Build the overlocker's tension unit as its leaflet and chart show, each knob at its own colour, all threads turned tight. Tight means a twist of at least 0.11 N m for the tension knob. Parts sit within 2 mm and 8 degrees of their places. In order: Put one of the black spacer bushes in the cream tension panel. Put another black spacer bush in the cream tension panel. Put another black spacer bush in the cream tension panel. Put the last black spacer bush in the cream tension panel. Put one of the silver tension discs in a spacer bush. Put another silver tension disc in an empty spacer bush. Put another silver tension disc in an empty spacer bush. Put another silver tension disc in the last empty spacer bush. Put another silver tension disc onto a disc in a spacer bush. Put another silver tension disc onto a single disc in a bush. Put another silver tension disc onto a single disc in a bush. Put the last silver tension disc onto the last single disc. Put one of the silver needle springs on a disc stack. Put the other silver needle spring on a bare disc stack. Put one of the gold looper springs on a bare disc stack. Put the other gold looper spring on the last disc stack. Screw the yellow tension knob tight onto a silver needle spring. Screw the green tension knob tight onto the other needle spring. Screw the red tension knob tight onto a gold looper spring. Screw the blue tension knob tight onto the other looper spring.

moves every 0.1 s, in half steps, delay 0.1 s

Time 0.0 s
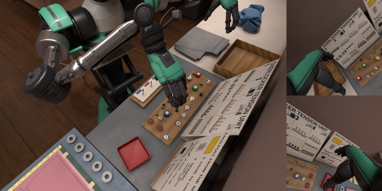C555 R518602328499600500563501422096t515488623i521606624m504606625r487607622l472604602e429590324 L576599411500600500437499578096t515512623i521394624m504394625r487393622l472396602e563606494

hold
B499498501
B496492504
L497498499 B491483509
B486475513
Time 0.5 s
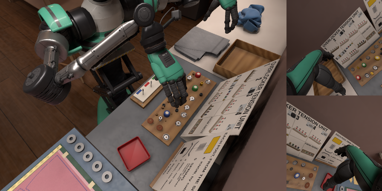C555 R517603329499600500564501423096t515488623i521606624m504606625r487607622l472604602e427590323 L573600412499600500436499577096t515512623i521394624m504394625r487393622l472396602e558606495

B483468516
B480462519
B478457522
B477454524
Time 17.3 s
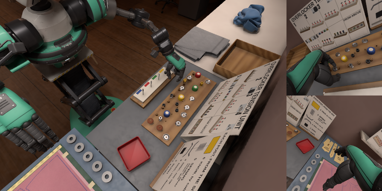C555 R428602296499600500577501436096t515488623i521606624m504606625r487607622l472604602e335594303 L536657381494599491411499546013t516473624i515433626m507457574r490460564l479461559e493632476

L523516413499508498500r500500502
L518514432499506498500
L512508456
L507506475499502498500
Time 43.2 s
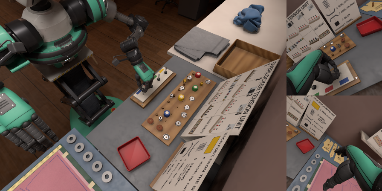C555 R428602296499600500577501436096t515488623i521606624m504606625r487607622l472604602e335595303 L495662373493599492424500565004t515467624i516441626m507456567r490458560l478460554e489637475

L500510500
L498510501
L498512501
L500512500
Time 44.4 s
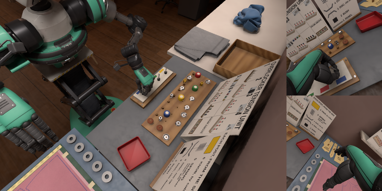C555 R428602296499600500577501436096t515488623i521606624m504606625r487607622l472604602e335595303 L495669373493599492424500565004t515468624i516441626m507456567r490458560l478460554e487639477

hold
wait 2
L500500500t500497499i500503499m500500501
L500502500t500499500i500501500m500500501
L500500500t500501500i500499500m500500499
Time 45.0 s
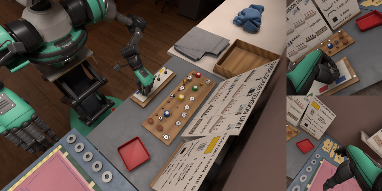C555 R428602296499600500577501436096t515488623i521606624m504606625r487607622l472604602e335595303 L495670373493599492424500565005t515468624i516441626m507456567r490458560l478460554e487639477

Lt500501500i500498500m500500499
L500496500t500502500i500498500
L500492500t500503500i500497500
L500482500t500506500i499493500m500500502r500500502l500500502
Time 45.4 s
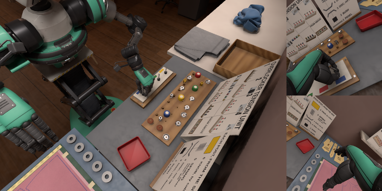C555 R428602296499600500577501436096t515488623i521606624m504606625r487607622l472604602e335595303 L495669373493599492424500565007t515470624i516439626m507456566r490458560l478460554e487639477

L498470501t500504500m500500505r500502503
L498456501t500502500i499496499r500501505l500500503
L500448500m499500505r500501503
L500446500m499500502r500500502
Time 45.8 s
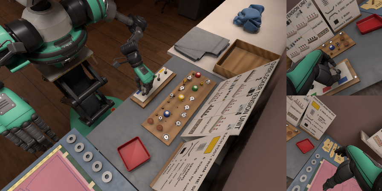C555 R428602296499600500577501436096t515488623i521606624m504606625r487607622l472604602e335595303 L495660373493599492424500565015t515474624i515433625m507456572r490460564l478460557e489638475

L500452500m500500502r500500502l501500501
L500472500
L500490500
Lm500500501l500501501
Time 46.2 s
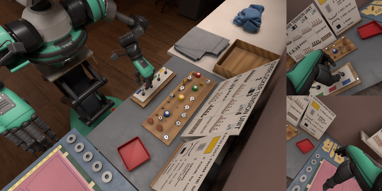C555 R428602296499600500577501436096t515488623i521606624m504606625r487607622l472604602e335595303 L495654373493599492424500565015t515474624i515432625m507456573r490460566l479460558e491636473

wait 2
Lt500504501i500495502
Lt499515502i499482502
Lt500528501i500474501
Lt500532498i500470497
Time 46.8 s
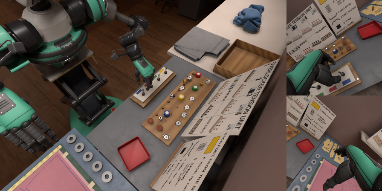C555 R428602296499600500577501436096t515488623i521606624m504606625r487607622l472604602e335595303 L495654373493599492424500565039t514489627i514414628m507456574r490460566l478461559e491636473

Lt501523496i501480496
hold
hold
hold
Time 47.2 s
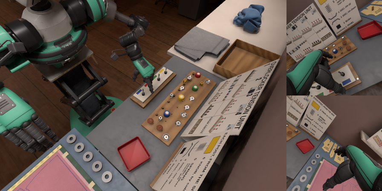C555 R428602296499600500577501436096t515488623i521606624m504606625r487607622l472604602e335595303 L495654373493599492424500565072t515512623i515394624m507456574r490460566l478461559e491636473

hold
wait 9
L523500508499504498500t500490502i500510502e505484517
L549502515501508497500t500485502i500515502
L571506521503512497500t500485499i500516497
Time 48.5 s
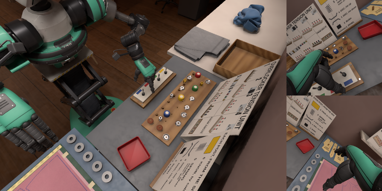C555 R428602296499600501577501436096t515488623i521606624m504606625r487607622l472604602e335595303 L502654375494600493427500568054t515501625i515407626m507456574r490460566l478461559e492634476

L585510524503516497500t500488493i500512491
L593514527503518497500t500489486i501511484
L595516526502518495500t500490484i501510486
L593520527502516495500t501491489i501508492
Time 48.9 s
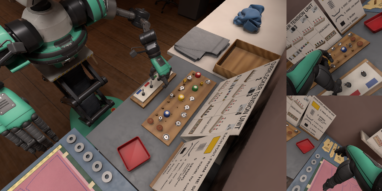C555 R428602296499600500577501436096t515488623i521606624m504606625r487607622l472604602e335595303 L520657380496600496435500576033t516487612i516422610m507456574r490460566l478461559e492629483

L593520527502516495500i500503498
L593522527502516495500i500502499
L590520526502516495500t500498499
L576518523503514497500t500496499i501504499m500500498r500500498l501500499
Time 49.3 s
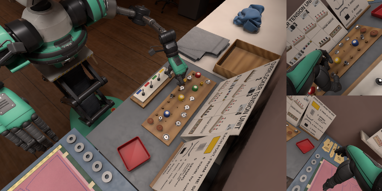C555 R428602296499600500577501436096t515488623i521606624m504606625r487607622l472604602e335595303 L542663387498600499446500584025t516481606i516426607m507456574r490460566l478461559e493627483

L561514517503512497500t499500500i500501500m499500500r499500500l501500500
L541508511501508497500t500498500i500503500m500500499r500500499
L525504507t500500501i499499501m500500501r500500501l500500501
L510502503499502498500
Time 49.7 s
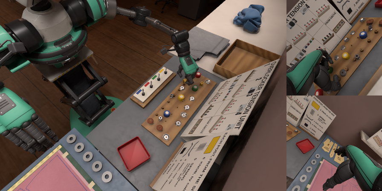C555 R428602296499600500577501436096t515488623i521606624m504606625r487607622l472604602e335595303 L549664389499600500450500587022t516479606i517428607m506456573r490460566l479461559e494627481

Lt500501500i500498500
hold
L498498501
L498502501
L498522501
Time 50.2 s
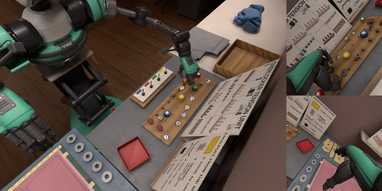C555 R428602296499600500577501436096t515488623i521606624m504606625r487607622l472604602e335595303 L550665389500600500451500587023t516480606i517426607m506456574r490460566l479461560e494627481

L497544499
L497558499
L497560499
L498546501
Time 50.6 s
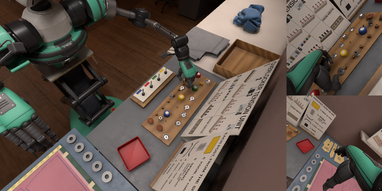C555 R428602296499600500577501436096t515488623i521606624m504606625r487607622l472604602e335595303 L549674388500600500451500587023t516480606i517426607m506456574r490460566l479461560e492630480

L498530501
hold
L500504500
hold
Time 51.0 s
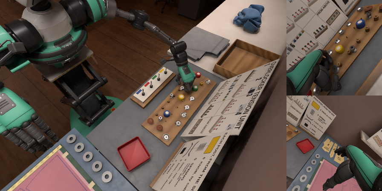C555 R428602296499600500577501436096t515488623i521606624m504606625r487607622l472604602e335595303 L549680389500600500451500587023t516480606i517426607m506456574r490460566l479461560e492632480

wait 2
L499502498
L500504500
L500506500
L500506500
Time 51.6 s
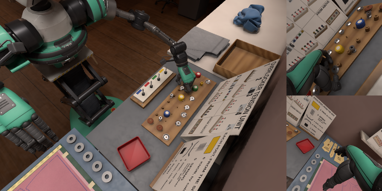C555 R428602296499600500577501436096t515488623i521606624m504606625r487607622l472604602e335595303 L549681388500600500451500587023t516480606i517426607m506456574r490460566l479461560e491632480

L498506501
L498506501
L500500500
hold
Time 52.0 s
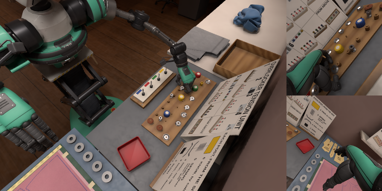C555 R428602296499600500577501436096t515488623i521606624m504606625r487607622l472604602e335595303 L549681388500600499451500587023t516480606i517426607m506456574r490460566l479461560e491632480

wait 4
Lt501498500i500502501
Lt501495500i500504501
Li500505500
L501500502t500496500i500505500
